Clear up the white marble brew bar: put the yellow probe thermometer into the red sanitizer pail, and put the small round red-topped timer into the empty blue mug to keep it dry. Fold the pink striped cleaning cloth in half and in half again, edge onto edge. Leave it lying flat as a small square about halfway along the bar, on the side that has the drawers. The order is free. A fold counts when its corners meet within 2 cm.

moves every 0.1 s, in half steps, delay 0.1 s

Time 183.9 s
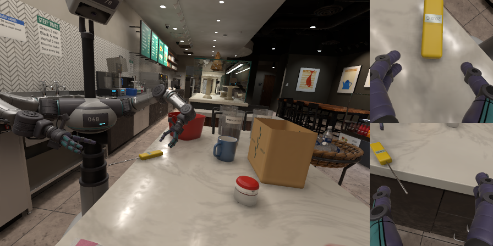C513 R426551374593537503512479403083t500450596i508549597m492549597e336517388 L484562426448574458436500577062t500537596i508464597m492464597e470515483

R491500486463502510500
R489500485463500510500
R491500486463500513500
R491502486463502513500
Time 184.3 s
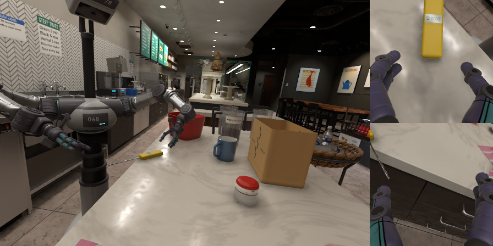C513 R424552371590543492514454412083t500450596i508549597m492549597e336513390 L484562426448574458436500577062t500537596i508464597m492464597e470515483

R491502486463502510500
R491502486463500510500
R492500484463500510500
R492502484463500513500
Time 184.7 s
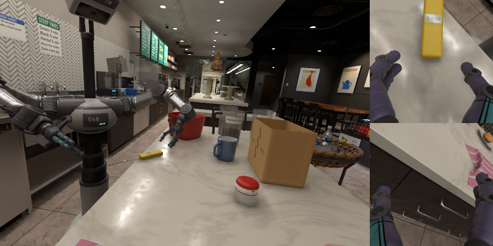C513 R422552367587545479517433428083t500450596i508549597m492549597e337509392 L484562426448574458436499577062t500537596i508464597m492464597e470515483

R492502487463500513500
R492502487463502510500
R491502486463502510500
R491502486465500511500
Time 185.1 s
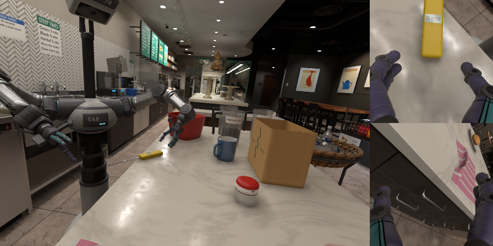C513 R420553364583544466523417449083t500450596i508549597m492549597e340505394 L484562426448574458436500577062t500537596i508464597m492464597e470515483

R491500486463500510500
R491502486463500510500
R492502487469502509500
R494502491477502508500
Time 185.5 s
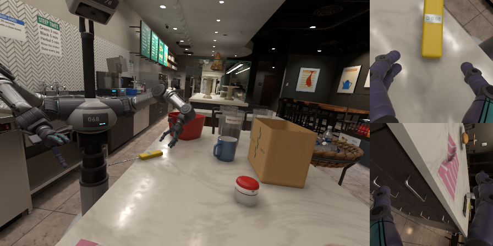C513 R419553360580539454529408473083t500450596i508549597m492549597e342503396 L484562426448574458436499577062t500537596i508464597m492464597e470515483

R498500496486500505500
hold
hold
L492506494t500499500i500501500m500501500
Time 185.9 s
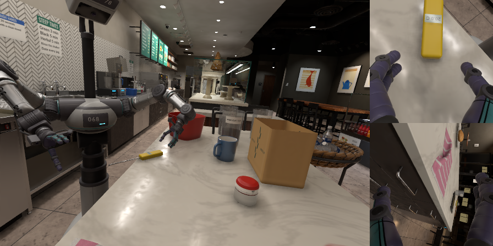C513 R418553359579537451532407480083t500450596i508549597m492549597e343503396 L484562426448574458436500577062t500537596i508464597m492464597e470515483

L484514488498498499500t500497500
L477520483500496500500
L476522482500496500500t500490500i500507500m500507500
L479528485t500501500i500501500m500501500
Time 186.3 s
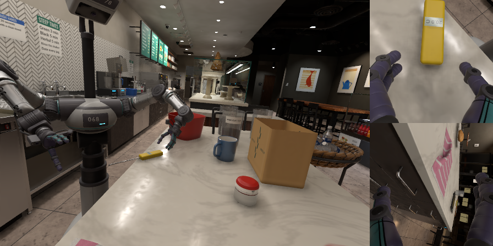C513 R418553360579537451532407480083t500450596i508549597m492549597e343503396 L480565423449574457435500576059t500534596i508464597m492464597e469515482

L484530488500498500500t500499500i500504500m500504500
L489526495t500501500i500503500m500503500
L495520496t500498500
Li500503500m500503500
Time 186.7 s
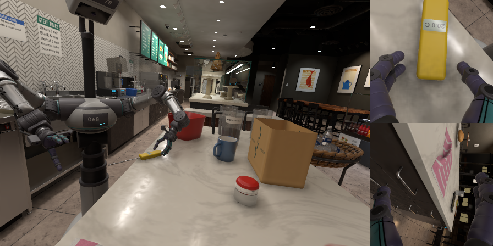C513 R418553360579537451532407480083t500450596i508549597m492549597e343503396 L477571421450574456434500575052t500532596i508469597m492469597e470516481

L500504500t500488499i500510499m500510499
Lt500479496i500517498m500517498
Lt500471491i500523495m500525495
Lt500470485i500526491m500531491
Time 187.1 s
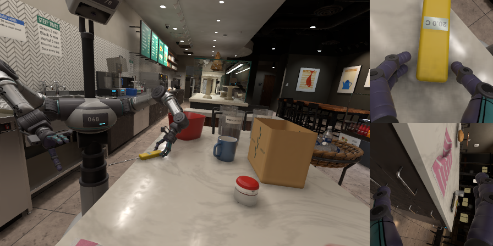C513 R418553360579537451532407480083t500450596i508549597m492549597e343503396 L477572421450574456434500575037t500522596i508477596m492472596e470517481

Lt500472484i500529488m500527491
hold
hold
L503486500498498496500
L508470496495496489500
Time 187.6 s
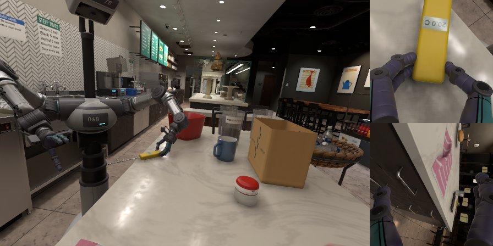C513 R418553360579537451532407480083t500450596i508549597m492549597e343503396 L477572421450574456434500575026t500517594i508480596m492480596e470517481

L509460491491494481500t500475487i500525490m500523492
L508458486489492477500t500480492i500521493m500518495
L502466477487492473500t500477489i500523491m500520493
L496476468488490469500t500475487i500526489m500523492
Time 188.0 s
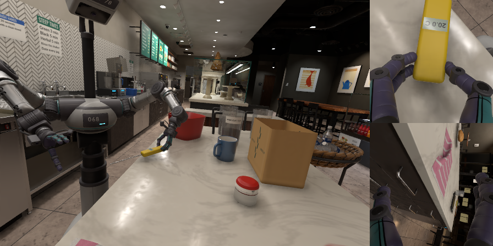C513 R418553360579537451532407480083t500450596i508549597m492549597e343503396 L479564418464578449431515571026t500518595i508481597m492480596e466509483

L491484461486490468500t500472483i500527487m500525490
L487490456485490467500
L486494455485490467500
L486494458485488467500t500472484
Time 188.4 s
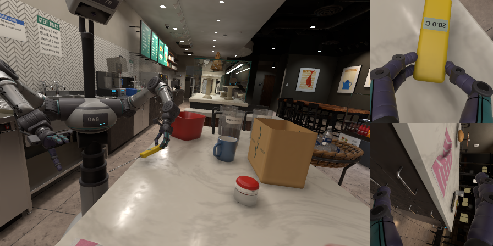C513 R418553360579537451532407480083t500450596i508549597m492549597e343503396 L478561410484579440432535565026t500518595i508481596m492480596e462505481

L485494459484488468500
L485494459484490468500
L486496458486490468500
L486496458486490468500
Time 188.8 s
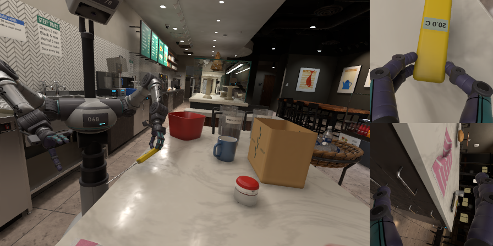C513 R418553360579537451532407480083t500450596i508549597m492549597e343503396 L475560400510572431440560553026t500518595i508481596m492480596e453500473

L485496457485490467500
L485496457485488467500
L486496458485488467500
L486496458485490467500
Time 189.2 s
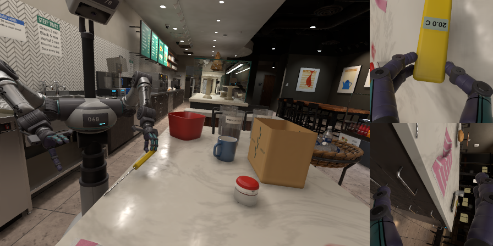C513 R418553360579538451532407480083t500450596i508549597m492549597e343503396 L473559390533559426453578542026t500518595i508481596m492480596e441500461

L486496458485490467500
L486494458485490467500
L486496455484490468500e441540455
L484496454484490468500e476542465
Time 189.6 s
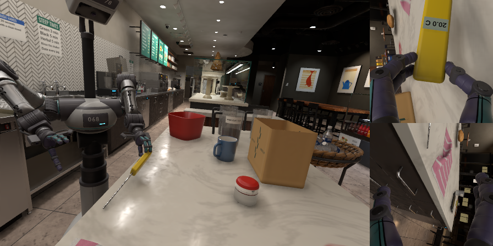C513 R418553359579537451532407480083t500450596i508549597m492549597e343503396 L471558381551541424472591530026t500518595i508481596m492480596e427507450

R500500500 L486500455487490471500e500544473
L487504456489490475500e510548475
L489510455493494485500e512550477
L491514454e514550481
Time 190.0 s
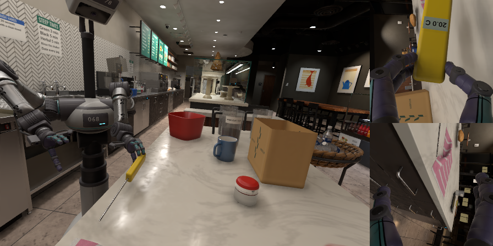C513 R418553359579538451532407480083t500450596i508549597m492549597e343503396 L468558372561524425488597521026t500518595i508481596m492480596e427514446

L492514460e513546485
L495510469e514538491
L496506482
hold
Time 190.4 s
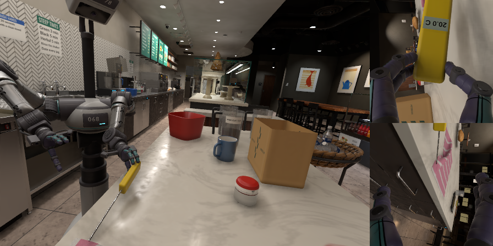C513 R418553359579538451532407480083t500450596i508549597m492549597e343503396 L467561363563522425489597520026t500518595i508481596m492480596e431525443

hold
hold
hold
L499506502
L497516500e507512498
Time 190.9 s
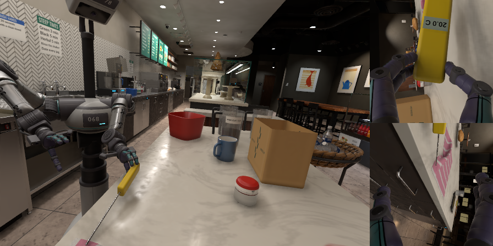C513 R418553359579537451532407480083t500450596i508549597m492549597e343503396 L467561363563522425489597520026t500518595i508481596m492480596e431525443

L494520501e511516495
L496518502e508512499
L499512509e506500502
L503504517501500498500e512488507
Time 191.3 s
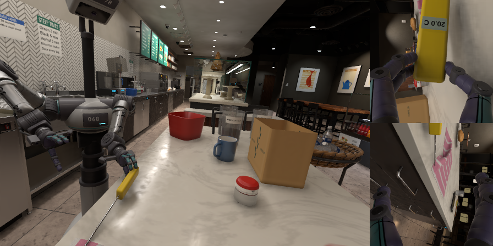C513 R418553359579537451532407480083t500450596i508549597m492549597e343503396 L466565363563522425489597520026t500518595i508481596m492481596e432527442

L507500525e522480511
L509500529e529478514
L510500530e528478516
L510498530e521480513
